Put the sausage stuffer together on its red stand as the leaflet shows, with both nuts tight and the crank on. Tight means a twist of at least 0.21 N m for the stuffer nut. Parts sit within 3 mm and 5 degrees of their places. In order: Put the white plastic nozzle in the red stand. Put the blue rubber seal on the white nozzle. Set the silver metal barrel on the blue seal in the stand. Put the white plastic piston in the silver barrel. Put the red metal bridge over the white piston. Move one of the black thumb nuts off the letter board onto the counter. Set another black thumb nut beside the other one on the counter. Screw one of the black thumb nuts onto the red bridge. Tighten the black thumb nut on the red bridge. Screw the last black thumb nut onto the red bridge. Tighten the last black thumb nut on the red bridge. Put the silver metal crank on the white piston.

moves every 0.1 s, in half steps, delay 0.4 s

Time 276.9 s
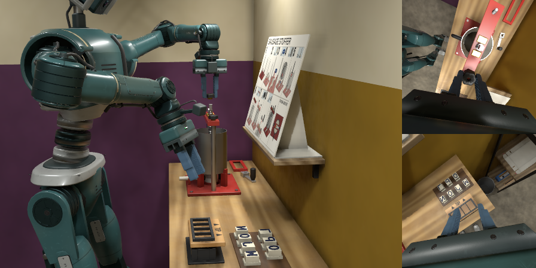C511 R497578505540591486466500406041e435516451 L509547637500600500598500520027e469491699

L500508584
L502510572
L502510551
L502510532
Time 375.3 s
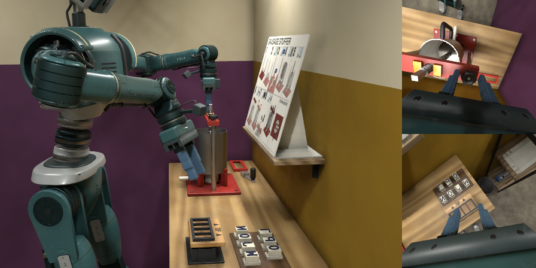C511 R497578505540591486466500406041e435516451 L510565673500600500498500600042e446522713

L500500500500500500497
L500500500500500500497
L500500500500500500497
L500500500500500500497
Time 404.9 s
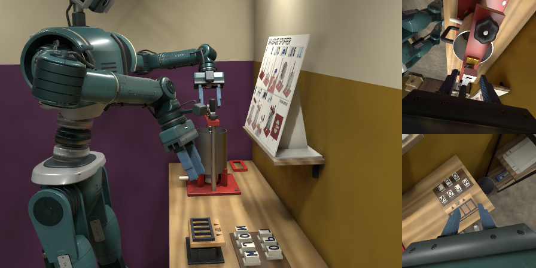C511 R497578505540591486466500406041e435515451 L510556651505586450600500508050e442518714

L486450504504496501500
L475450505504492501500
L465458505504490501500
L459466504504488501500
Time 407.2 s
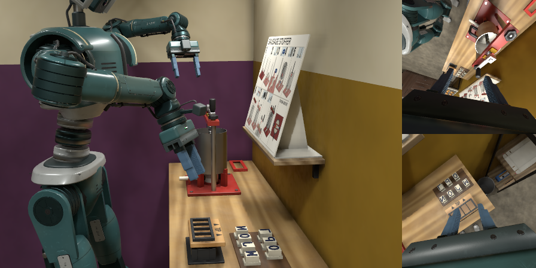C511 R497578505540591486466500406041e435515451 L490529650516589458594499535069e417488712

done
